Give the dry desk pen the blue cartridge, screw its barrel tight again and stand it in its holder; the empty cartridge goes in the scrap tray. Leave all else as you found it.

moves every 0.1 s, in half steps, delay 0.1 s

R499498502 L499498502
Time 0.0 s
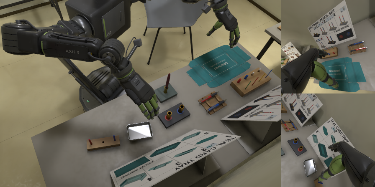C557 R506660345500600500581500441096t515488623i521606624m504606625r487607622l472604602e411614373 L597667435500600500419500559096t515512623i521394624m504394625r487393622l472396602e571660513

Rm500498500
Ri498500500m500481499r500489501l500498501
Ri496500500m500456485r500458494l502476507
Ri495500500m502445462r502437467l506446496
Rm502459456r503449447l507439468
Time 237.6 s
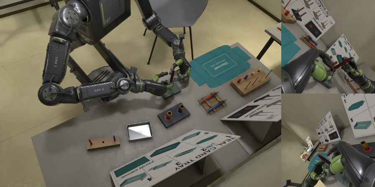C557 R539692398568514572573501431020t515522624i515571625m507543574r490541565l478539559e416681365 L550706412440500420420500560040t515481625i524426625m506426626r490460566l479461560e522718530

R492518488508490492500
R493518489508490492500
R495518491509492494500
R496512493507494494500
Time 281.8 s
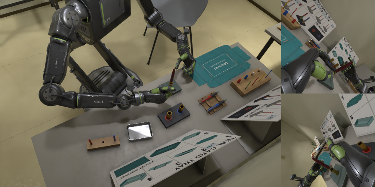C557 R537695392559500581581499441000t555600578i523550571m505550574r488547570l471546563e415684367 L557703419440500420420500560030t515476624i524430626m506431625r490460566l479461559e525716535

Ri500500499m500500499r500500499
Ri500500499m500500499r500500499
Ri500500499m500500499r500500499
Ri500500499m500500499r500500499
Ri500500499m500500499r500500499
Ri500500499m500500499r500500499
Ri500500499m500500499r500500499
Ri500500499m500500499r500500499
Ri500500499m500500499r500500499
Ri500500499m500500499r500500499
Rm500500499
R501496504500498500500t502499500i500500506m500501507r500500507l500501505
R505494509501494498500t506498501i500509524m500509525r500510526l499508518
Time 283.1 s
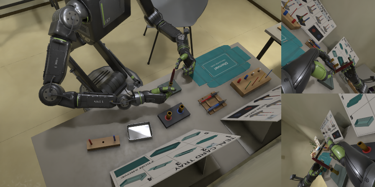C557 R537695392559500581581499441000t554600578i523550567m505550571r488547566l471546563e415684367 L557703419440500420420500560030t515476624i524430626m506431625r490460566l479461559e525716535

R508494512501492496500t509496501i500525535m500528537r499527536l498517525
R509494512501492496500t508497501r499526527l498518519
R508494514503490495500t505498501e521494494
R509494516503488495500i500511504m500512504r500510504l499508504
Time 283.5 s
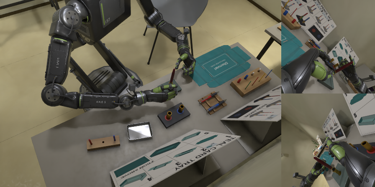C557 R538694394555498583583498445000t562597579i523569601m505572607r487568602l469560587e418684366 L557703419440500420420500560030t515476624i524430626m506431625r490460566l479461559e525716535

R511494518503486495500r500506503
R510496520502486493500
R510494520502486493500
R510494522502486493500
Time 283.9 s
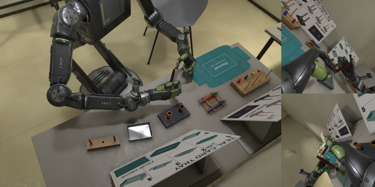C557 R540693397546493589588495454000t564596580i523580605m505584611r487578606l469568591e424684366 L557703419440500420420500560030t515476624i524430626m506431625r490460566l479461559e525716535

R512492522502488493500
R513496524503490495500
R513496524501494498500
R510496522
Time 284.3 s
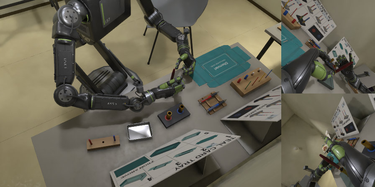C557 R543692402537489592592492462000t564596580i523580605m505584611r487578606l469568591e430685366 L557703419440500420420500560030t515476624i524430626m506431625r490460566l479461559e525716535

R508496523
R507496525
R505498526
R504498524
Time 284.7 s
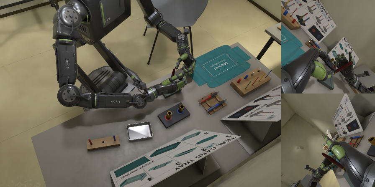C557 R545691407536489593593492463000t564596580i523580605m505584611r487578606l469568591e432686367 L557703419440500420420500560030t515476624i524430626m506431625r490460566l479461559e525716535

R504498522
R501496520
R497496519
R496498518
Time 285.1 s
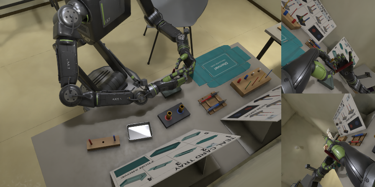C557 R546691412536489593593492463000t564596580i523580605m505584611r487578606l469568591e433688368 L557703419440500420420500560030t515476624i524430626m506431625r490460566l479461559e525716535

R495498514
R497498511
R498498507
hold
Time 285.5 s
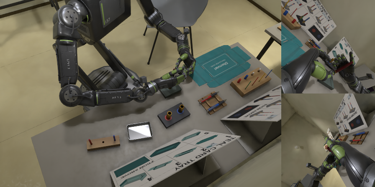C557 R545691415536489593593492463000t564596580i523580605m505584611r487578606l469568591e433689369 L557703419440500420420500560030t515476624i524430626m506431625r490460566l479461559e525716535

hold
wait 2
R496498501i500487493m500486492r500487492l501490493
R494500502
Ri500488492m500486492r501487492l501490493
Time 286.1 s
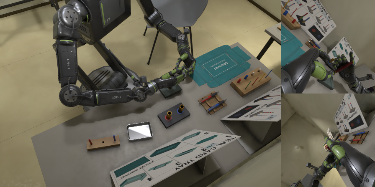C557 R545692415536489593593492463000t564596580i523573601m505576607r487571602l469563588e433689369 L557703419440500420420500560030t515476624i524430626m506431625r490460566l479461559e525716535

R497498503i500490491m500488490r501489490l501492492
R497498503i500491490m500490490r501491490l501493491
Ri500492490m500491489r500492489l501494491
Ri500494490m500493489r500494489l500496491
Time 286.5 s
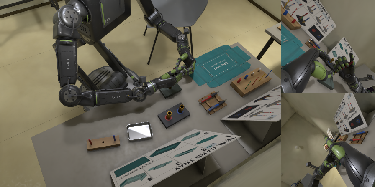C557 R545692415536489593593492463000t564596580i523560589m505561594r488557589l470552577e432689369 L557703419440500420420500560030t515476624i524430626m506431625r490460566l479461559e525716535

Ri500494490m500493489r500494489l500500501
Ri500494489m500493488r500494489
Ri500494489m500494488r500494488
Ri500502502m500495488r500495488
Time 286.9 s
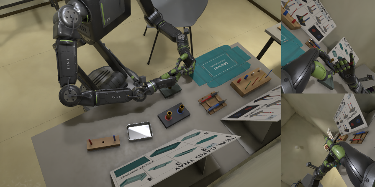C557 R545692415536489593593492463000t564596580i523552577m505552579r488549575l471551576e432689369 L557703419440500420420500560030t515476624i524430626m506431625r490460566l479461559e525716535

Rt500499500i500500501m500500501r500500501l500500499
Ri499500500m500500501r500500501
Ri499500500m500500501r500500501
Ri499500500m500501500r500500501
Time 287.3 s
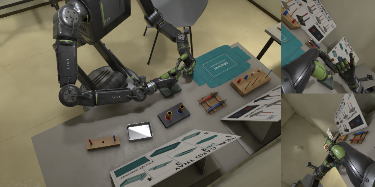C557 R544692415536489593593492463000t564596579i522550576m505549576r488546571l471551576e432689369 L557703419440500420420500560030t515476624i524430626m506431625r490460566l479461559e525716535

Ri500500499m500500499r500500499l500499499
hold
hold
hold
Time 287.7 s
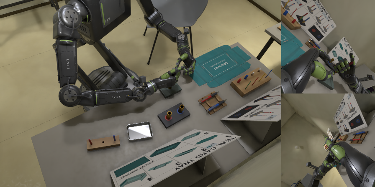C557 R544692415536489593593492463000t564596579i522550575m505549575r488546570l471550575e432689369 L557703419440500420420500560030t515476624i524430626m506431625r490460566l479461559e525716535

hold
hold
Rm500500501r500500501
Ri500502503m500502505r500502506l500499498
Ri500502505m500504509r500505510l500499497
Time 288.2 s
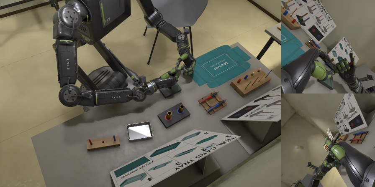C557 R544692415536489593593492463000t564596579i522550575m505549575r488546570l471550575e432689369 L557703419440500420420500560030t515476624i524430626m506431625r490460566l479461559e525716535

Ri500505506m500507511r500504509
Ri500505506m500505507r500504507l500499498
Rm500504504r500503504l500500498
R498496499i500501501r500502502
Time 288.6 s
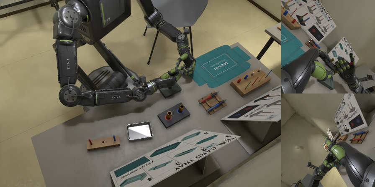C557 R545692416536489593593492463000t564596579i522555583m505555586r488551581l471549572e432689369 L557703419440500420420500560030t515476624i524430626m506431625r490460566l479461559e525716535

R495494497
R495492495t500500501
R496492493l500500499
hold
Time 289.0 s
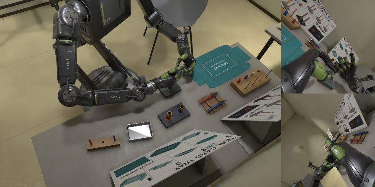C557 R544691415536489593593492463000t564596580i522556583m505557587r488552582l471549571e431689369 L557703419440500420420500560030t515476624i524430626m506431625r490460566l479461559e525716535

hold
hold
Ri500494489m500493488r500494488
hold
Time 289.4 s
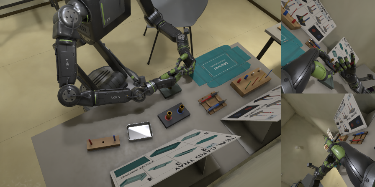C557 R544691415536489593593492463000t565596580i522555583m505556587r488552582l471549571e431688368 L557703419440500420420500560030t515476624i524430626m506431625r490460566l479461559e525716535

Ri500495489m500494488r499495488
Ri500500501m500500501r499500501
Ri500500501m500500501r500500501
Ri500500501m500500501r500500501
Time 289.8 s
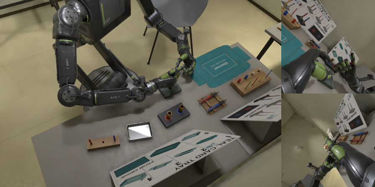C557 R544691415536489593592492463000t564596580i522550573m505550576r488547571l471549571e431688368 L557703419440500420420500560030t515476624i524430626m506431625r490460566l479461559e525716535

Ri500501500m500501500r501500500
Ri500501500m500501500
hold
Ri500499499m500499499r500500499
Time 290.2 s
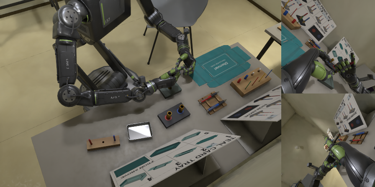C557 R544691415536489593593492463000t564596580i522550574m505551577r489547572l471549571e431688368 L557703419440500420420500560030t515476624i524430626m506431625r490460566l479461559e525716535

hold
hold
R498496499i500500499m500500499
R498492499
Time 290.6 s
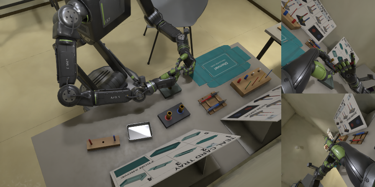C557 R544691415536489593593492463000t564596580i522549573m505550576r488547571l471549571e431688368 L557703419440500420420500560030t515476624i524430626m506431625r490460566l479461559e525716535

R500490500l500500499
R501490502
R501490502i500500499m500500499r499500499
R498488501
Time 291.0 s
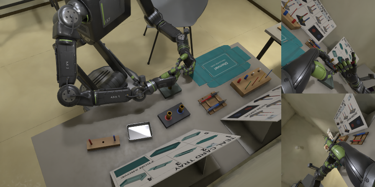C557 R544689415536489593593492463000t564596580i522549572m505550575r488547571l471549570e431688368 L557703419440500420420500560030t515476624i524430626m506431625r490460566l479461559e525716535

R498488501
R498490501i500500499m500500499r500500499
R499490502
R499488502i500500499m500500499
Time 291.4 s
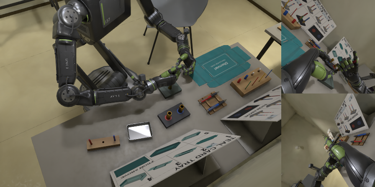C557 R544687414536489593592492463000t564596580i522549571m505550574r488547570l471549570e431686367 L557703419440500420420500560030t515476624i524430626m506431625r490460566l479461559e525716535

R499488502i500500499m500500499r500500499
R499490502
R499490502i500500499m500500499r500500499
R497492503m500500499r500500499
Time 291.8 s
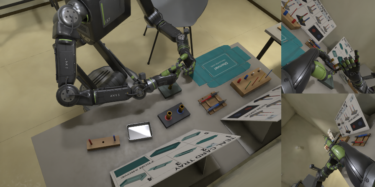C557 R544685415536489593592492463000t564596580i522549571m505550573r488547569l471549570e431685367 L557703419440500420420500560030t515476624i524430626m506431625r490460566l479461559e525716535

R497494503i500500499
Rm500500499r500500499
Ri500500499m500500499r500500499
hold
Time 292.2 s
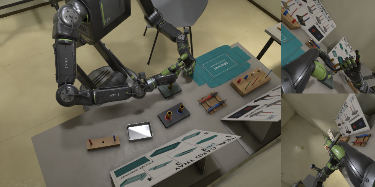C557 R544684415536489593593492463000t564596580i522549570m505549573r488547568l471549570e431685366 L557703419440500420420500560030t515476624i524430626m506431625r490460566l479461559e525716535

Ri500500499m500500499r500500499
hold
R498500501l500500499
R498502501i500500499m500500499
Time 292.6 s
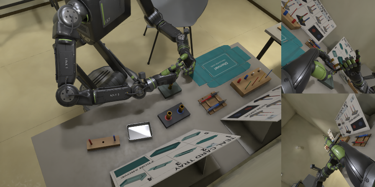C557 R544684415536489593593492463000t564596580i522549569m505549572r488547567l471549570e431685366 L557703419440500420420500560030t515476624i524430626m506431625r490460566l479461559e525716535

R500504500m500500498r500500499
R501504502i500500499l500499499
R499502502i500500497m500500497r500500498
R498502501m500500497r500500498
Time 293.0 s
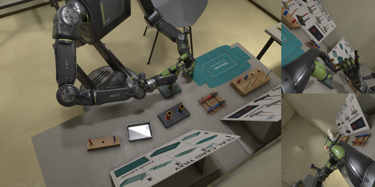C557 R544686415536489593593492463000t564596580i522549568m505549570r488547566l471548569e431686367 L557703419440500420420500560030t515476624i524430626m506431625r490460566l479461559e525716535

Rm500500497r500500498l500500499
Ri501500498m500500497r500500498
Ri501500498m500500497r500500498
Ri500500498m500500497r500500498l500500499
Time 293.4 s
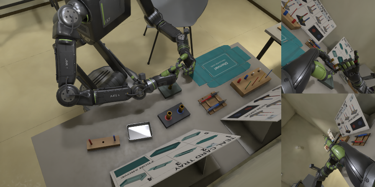C557 R544686415536489593593492463000t564596580i523548565m505548567r488547563l471548568e431686367 L557703419440500420420500560030t515476624i524430626m506431625r490460566l479461559e525716535

Ri500500498m500500497r500500498
Ri500500498r500500498
Ri500500498m500500497r500500498l500500499
Ri500500498
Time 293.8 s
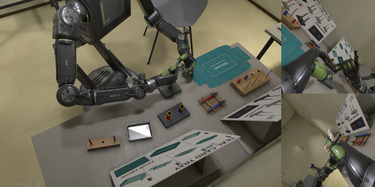C557 R544686415536489593593492463000t564596580i523548563m505548564r488547561l471548567e431686367 L557703419440500420420500560030t515476624i524430626m506431625r490460566l479461559e525716535

Ri500500498m500501497r500500498
Ri500501498l500500499 Lt500497500i500503500m500503500
Ri500501498m500501498 L496498499t500496499i500503499m500502499
R501498502499500502500m500501497r500500498 L493500496t500498500i500503500m500502500
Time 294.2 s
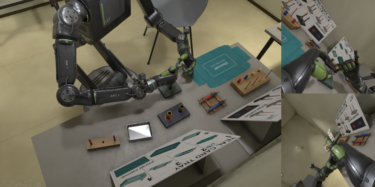C557 R544686415536489593593492463000t564596580i523549561m505548561r488546560l471548566e431686367 L557703419441500420420500559028t515474624i524432626m506432625r490460566l479461559e525716535

R502498501499500504500i500501498l500500499 L491500490t500497500i500502500m500501500
R502498501500500506500 L490502486t500500501i500501500
R503498503498500507500i500501498m500501497r500501498l500500499 L486504485
R503498503498500507500l500500499 L483506484t500501500
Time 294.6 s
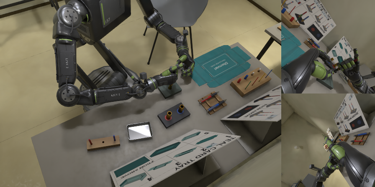C557 R545686415536490593593495463000t564596580i523548560m505547559r488546559l471547565e432685366 L555704416440500420420500560023t515472625i524434625m506433625r490460566l479461559e525716534

R502498501500500506500i500501498 L485506483i500499500
R501498502i500501498m500501497r500501498l500500499 L485504481
R501496502499500502500 L485502481
Ri500501498l500500499 L483500482
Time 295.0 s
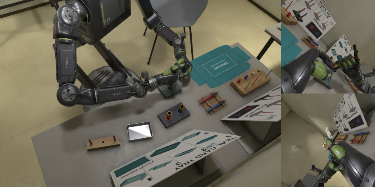C557 R545686415537492593593499463000t564596580i523548559m505546557r488546558l471547565e433683365 L552706412440500420420500560024t515473624i524434625m506433625r490460566l479461559e523717531

Rm500501497r500501498 L483500482
Ri501501498l500500499 L483498482
L485498481
Ri500501498m500501497r500501498l500500499 L485498481
